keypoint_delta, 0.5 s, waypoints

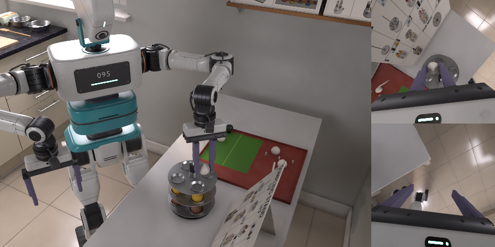R -403 820 786, 0 100 0, -89 0 -45, 128. L 74 751 844, 3 99 -13, -96 0 -27, 39. Base. Camera 1758, 1 56 83, 100 -2 0

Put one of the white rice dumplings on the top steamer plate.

R500500500 L478540495506499499497499498 B500500500
